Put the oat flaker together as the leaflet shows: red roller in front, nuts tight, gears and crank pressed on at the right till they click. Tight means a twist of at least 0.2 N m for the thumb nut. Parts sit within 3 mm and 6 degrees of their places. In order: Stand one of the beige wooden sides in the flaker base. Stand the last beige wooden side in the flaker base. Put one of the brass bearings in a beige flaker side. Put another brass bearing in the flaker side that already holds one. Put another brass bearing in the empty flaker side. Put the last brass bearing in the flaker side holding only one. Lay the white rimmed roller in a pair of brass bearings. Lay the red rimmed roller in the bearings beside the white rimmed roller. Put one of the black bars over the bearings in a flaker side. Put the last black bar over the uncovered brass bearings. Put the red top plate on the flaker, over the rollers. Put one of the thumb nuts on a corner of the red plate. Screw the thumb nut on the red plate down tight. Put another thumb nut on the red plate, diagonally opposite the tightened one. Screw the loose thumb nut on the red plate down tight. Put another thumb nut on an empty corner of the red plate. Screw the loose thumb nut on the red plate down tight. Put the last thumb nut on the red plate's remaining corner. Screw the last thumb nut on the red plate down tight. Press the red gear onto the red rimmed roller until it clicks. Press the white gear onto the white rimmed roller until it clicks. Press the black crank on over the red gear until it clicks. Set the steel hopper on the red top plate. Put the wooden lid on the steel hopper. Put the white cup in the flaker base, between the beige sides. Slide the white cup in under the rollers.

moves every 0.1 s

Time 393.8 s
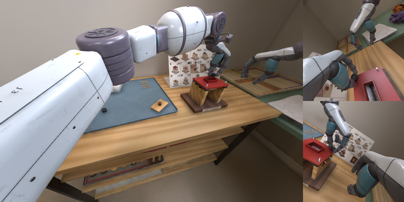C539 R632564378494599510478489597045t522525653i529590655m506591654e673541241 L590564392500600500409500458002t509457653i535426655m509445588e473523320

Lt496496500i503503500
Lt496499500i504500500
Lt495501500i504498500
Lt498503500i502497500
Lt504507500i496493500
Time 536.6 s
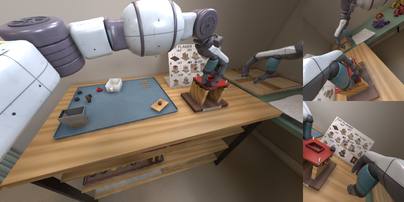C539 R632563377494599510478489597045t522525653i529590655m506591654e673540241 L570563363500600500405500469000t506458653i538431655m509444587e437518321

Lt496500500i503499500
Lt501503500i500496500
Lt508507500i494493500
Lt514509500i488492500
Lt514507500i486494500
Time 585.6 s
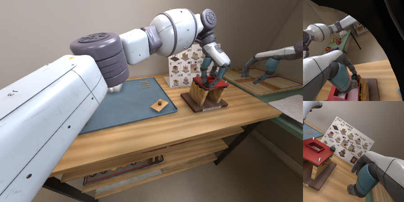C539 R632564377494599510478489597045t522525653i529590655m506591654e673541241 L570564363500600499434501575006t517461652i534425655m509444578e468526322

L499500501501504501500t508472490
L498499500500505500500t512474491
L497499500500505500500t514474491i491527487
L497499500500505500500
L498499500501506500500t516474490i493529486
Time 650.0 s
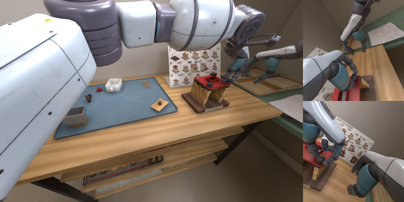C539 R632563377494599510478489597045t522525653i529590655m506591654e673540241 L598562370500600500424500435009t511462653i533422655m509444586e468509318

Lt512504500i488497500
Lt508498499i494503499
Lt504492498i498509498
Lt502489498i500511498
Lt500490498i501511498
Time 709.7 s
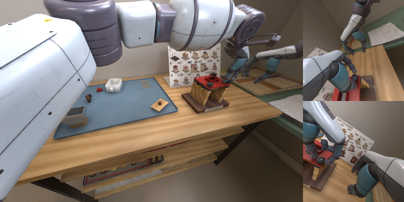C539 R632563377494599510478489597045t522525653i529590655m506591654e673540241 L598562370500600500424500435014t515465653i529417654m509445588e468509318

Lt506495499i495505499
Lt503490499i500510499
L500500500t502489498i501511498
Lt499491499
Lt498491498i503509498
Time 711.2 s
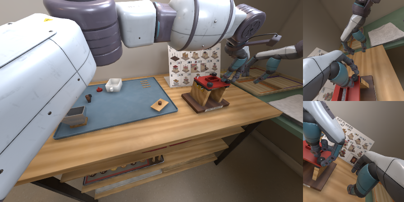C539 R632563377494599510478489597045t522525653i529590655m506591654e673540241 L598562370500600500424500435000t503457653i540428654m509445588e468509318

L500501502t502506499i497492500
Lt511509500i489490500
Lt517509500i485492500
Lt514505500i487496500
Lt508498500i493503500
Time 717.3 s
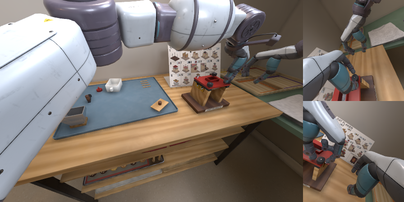C539 R632563377494599510478489597045t522525653i529590655m506591654e673540241 L598562370500600500424500435016t520467653i525416654m509445588e468509318

Li498499500
Lt499500500i501500500
Lt500500501i500501500m500500502
Lt501500500i499501500m500501504
Lm499501504
Lt501496500
L501502500t500495500i499503500
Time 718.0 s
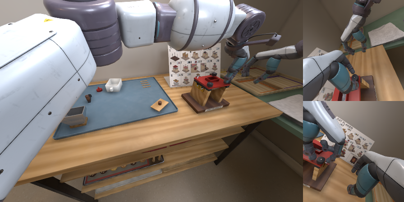C539 R632563377494599510478489597045t522525653i529590655m506591654e673540241 L598562370500600500424500435014t521466653i523417654m508446592e468509318

Li500503500
Lt500495500i500504500
Lt501500500i500504501
hold
Lt500495499i500502499
Lt501483496i502512496m500500498
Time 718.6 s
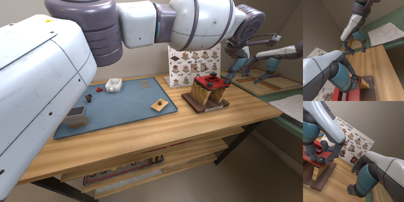C539 R632563377494599510478489597045t522525653i529590655m506591654e673540241 L598562370500600500424500435010t521464654i523421655m508446592e468509318

Lt502478494i503516494m501500496
Lt502481494
Lt503479493i503518494m500500496
L501500500500501500500t503478493i503519494m500500496
L501500500500502500500t503475491i503522492m500500496
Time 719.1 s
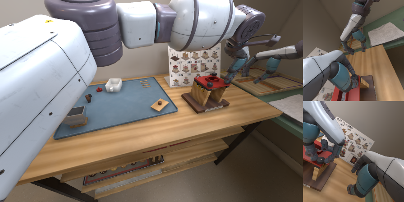C539 R632563377494599510478489597045t522525653i529590655m506591654e673540241 L598562370500600500423500436007t521461653i524422654m509446587e468510318

L501500500500504500500t504472490i504525491m500500496
L501500500500505500500t504471489i504526490m500500496
L501500500500505499500m500500496
L501500500500505499500m500500496
L501501500500505500500
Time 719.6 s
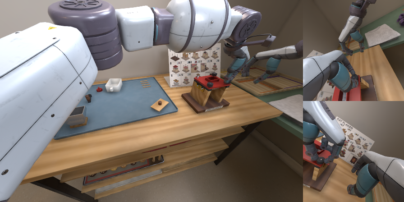C539 R632563377494599510478489597045t522525653i529590655m506591654e673540241 L598562370500600500419501442007t522460653i523422654m509446581e467512319

L501501500500505500500t503472490m500499498
L501501500500505500500
L501501500500505500500
L501501499500504500500
hold
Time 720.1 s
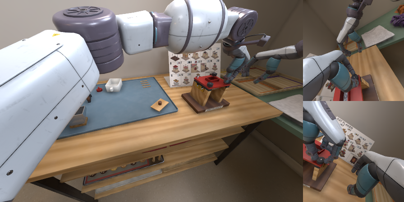C539 R632563377494599510478489597045t522525653i529590655m506591654e673540241 L598562370500600501414500449007t523460653i523422654m509445579e467515320

hold
hold
L501501499500503500500
L501501499500504500500
L501501499500505500500t500473490e499502500
L502501499500505500500
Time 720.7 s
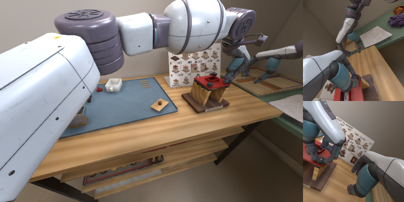C539 R632563377494599510478489597045t522525653i529590655m506591654e673540241 L598562370500600501412500452007t524460653i523422654m509445579e467516320

L502501498500505500500
L501500498500504500500
L501501499500505500500
L501501499499505500500
hold
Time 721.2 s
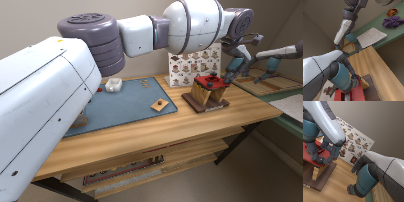C539 R632563377494599510478489597045t522525653i529590655m506591654e673540241 L598562370500600500409500459007t523460653i523422654m509445579e468518320

hold
hold
L501501499500503500500
L501501500500504500500t498473490i505527490
L501501499500505500500
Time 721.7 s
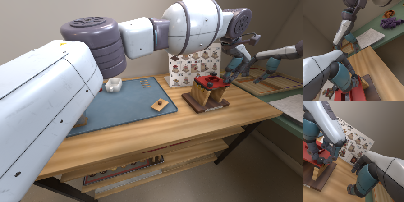C539 R632563377494599510478489597045t522525653i529590655m506591654e673540241 L598562370500600500407500463007t523460653i523422654m509445579e468519320

L501501499500505500500
L501501499500505500500
L501501499500505500500
L501501499500505500500
L500501499500504500500
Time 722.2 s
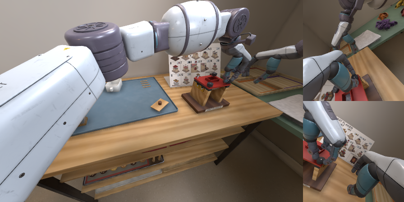C539 R632563377494599510478489597045t522525653i529590655m506591654e673540241 L598562370500600500405500470007t523460653i524422654m509445579e469521321

L500501499500503500500
hold
hold
L501501499500502500500
L501501499500504500500
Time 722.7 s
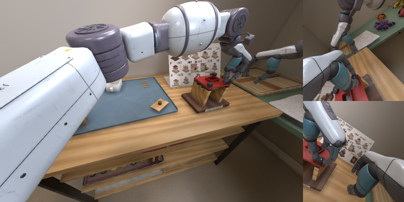C539 R632563377494599510478489597045t522525653i529590655m506591654e673540241 L598562370500600501404500473007t523460653i524422654m509445579e469522321

L501501499500505500500
L500501499500505500500
L500501499500505500500
L500501500499505500500e503502500
L500500499499505500500
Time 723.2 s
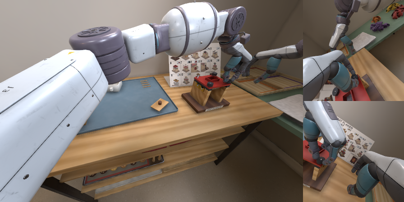C539 R632562377494599510478489597045t522525653i529590655m506591654e673540241 L598562370500600500402500480007t523460653i524421654m509445579e470523321

L500500499500505500500t497473490i504528489e502496499
hold
hold
hold
hold
hold
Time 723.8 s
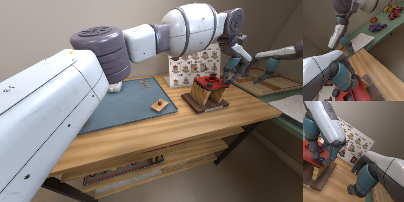C539 R632564377494599510478489597045t522525653i529590655m506591654e673540241 L598563370500600500401500483007t523460653i523421654m509445579e470523321

hold
L500500500500503500500
L501500500500505500500
L501500500500505500500
L501500500500505500500
L501500500500505500500e503500499
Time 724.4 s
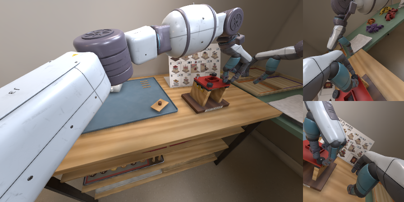C539 R632564377494599510478489597045t522525653i529590655m506591654e673540241 L598563370500600500401500489007t523460653i523422654m509445579e472524321

L500500500500505500500t496473490i505528489
L501500500500505500500e503496498
Re500497499 L501500500500505500500
Le501497499
hold
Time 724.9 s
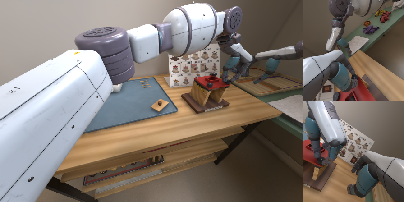C539 R632563377494599510478489597045t522525653i529590655m506591654e673541241 L598562370500600500400500495006t521460653i523422654m509445579e473523321

hold
Lt505480493i503516494
hold
Lt505481493i503517493
Lt505480492i503518492
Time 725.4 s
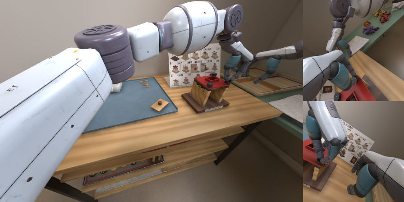C539 R632563377494599510478489597045t522525653i529590655m506591654e673540241 L598561370501600501400501496000t519452651i525429652m509445579e473522320

L499505501
L499503501
L499498500
L499494499t505481493i503518493e499493499
L499488499t504488496i502513496m500500502
L499482498t503500500i500502500m500501509
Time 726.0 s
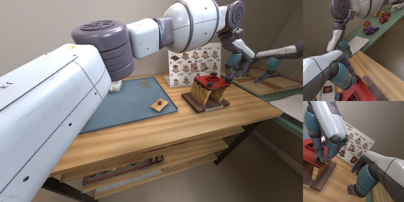C539 R632563377494599510478489597045t522525653i529590655m506591654e672540241 L598558369500600500400500496000t521447650i525432652m509445580e473520319

L499481498t501516503i498489502m500501508
L499488500t501513504i499491503m500500511
L500492502t500512502i498490502
L500495502t500509501i499493501m500501504
L500498500t500510500i499491500m500500502
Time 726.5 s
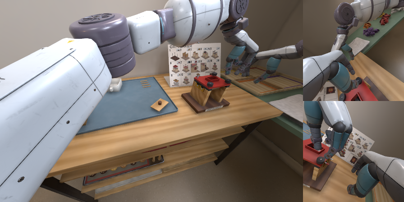C539 R632563377494599510478489597045t522525653i529590655m506591654e673540241 L598552369500600500400500496013t521465653i523418655m509446592e474517319

Lt500510500i499491500
hold
hold
hold
hold
hold
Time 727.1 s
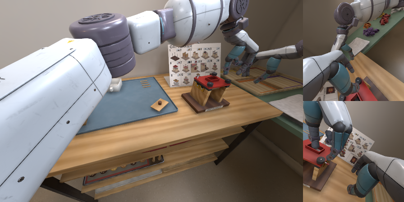C539 R632563377494599510478489597045t522525653i529590655m506591654e673540241 L598553369500600500400500496025t521473653i522411655m509446593e474517319

L494500501500499500500
L487499501500497500500
L477499502500494500500e471492503
L469499501500492500500
L458499503499490499500
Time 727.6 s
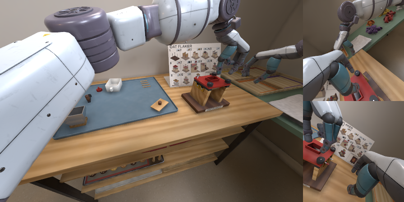C539 R632563377494599510478489597045t522525653i529590655m506591654e673540241 L589552370500600501401500488025t521473653i522411655m509446593e463515320

L451500504499489499500e445491501
L448500507499489500500
L449500507499488500500
L449500508499488500500e451489493
L448500509499488501500
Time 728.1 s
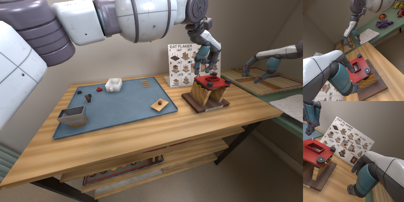C539 R632563377494599510478489597045t522525653i529590655m506591654e673541241 L560553373501600500406501465025t521473653i522411655m509446593e435510318

L449500507500489501500
L450503505500489500500e455494488
L450502505499489500500
L450501505499490501500
L449502505499490501500e460495484
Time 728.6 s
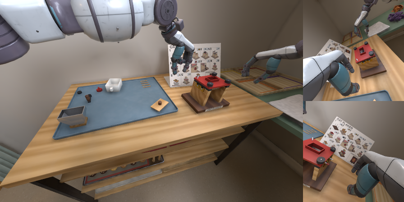C539 R632563377494599510478489597045t522525653i529590655m506591654e673540241 L533554376500600500415500447025t521473653i522411655m509446593e411507312

L448501505500490500500
L447499505500490500500e460496480
L446501505500490501500
L446501505499490501500e464499479
L447502505499490500500
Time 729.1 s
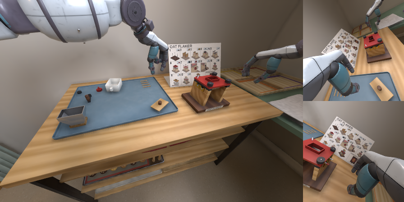C539 R632563377494599510478489597045t522525653i529590655m506591654e673540241 L505554378501600500426500432025t521473653i522411655m509446593e390506301

L447504506500490500500e467501479
L447505507500490501500
L448504508500490501500e472502479
L449505508499490501500
L449503509500490500500e475503479
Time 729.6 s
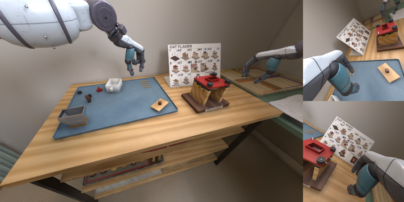C539 R632563377494599510478489597045t522525653i529590655m506591654e673540241 L477556382501600499440500420025t521473653i522411655m509446593e374508290

L448502509500490500500
L448504506500490501500
L450507505500490501500e479504479
L451507506500490501500
L451506507500490500500
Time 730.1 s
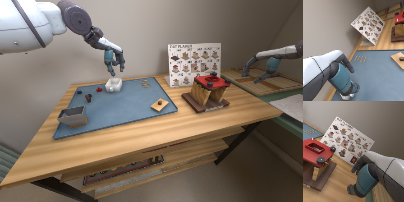C539 R632563377494599510478489597045t522525653i529590655m506591654e673540241 L453559385500600500454500411025t521473653i522411655m509446593e362511279

L450506507500490500500e482506481
L448508507500490501500
L450508507500490501500
L452510506500490500500e487507484
L452508507500490500500
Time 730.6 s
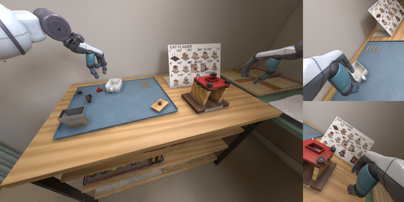C539 R632563377494599510478489597045t522525653i529590655m506591654e673540241 L424563389501600500473500404025t521473653i522411655m509446593e353515269

L451508507500490501500
L454508506500491501500e491505488
L455510506500491501500
L457514505500491500500
L456521504500492500500e491509488
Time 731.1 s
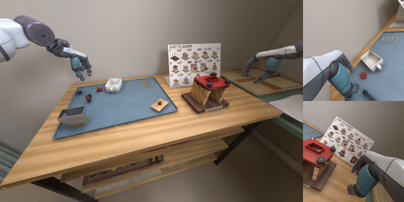C539 R632563377494599510478489597045t522525653i529590655m506591654e673540241 L399569392501600499489499401025t521473653i522411655m509446593e348519263

L457526504501493501500
L458529504501493501500
L462529504500494500500
L467525504500495500500e496509496
L477518503500496501500
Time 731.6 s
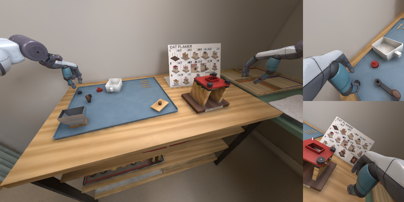C539 R632563377494599510478489597045t522525653i529590655m506591654e673541241 L380584394501600499500499400025t521473653i522411655m509446593e345526258

L486510502501497501500
L494504500
hold
L500500500500500500500
hold
hold
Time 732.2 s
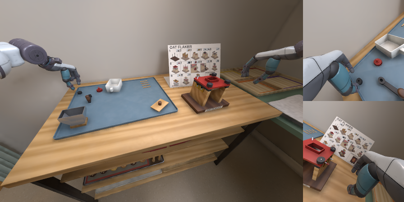C539 R632564377494599510478489597045t522525653i529590655m506591654e673541241 L377586394501600500502500400025t521473653i522411655m509446593e344527258

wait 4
L500502500
L499505500
L499511501
L500515501
L500516501
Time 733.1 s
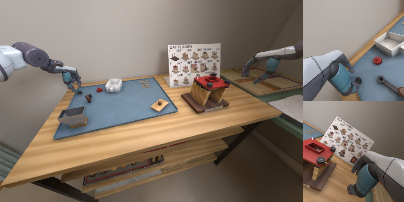C539 R632564377494599510478489597045t522525653i529590655m506591654e673541241 L377590395501600500502500400025t521473653i522411655m509446593e344528258

L499515501
L498512501
L499508501e500500501
L499504500
L500501500
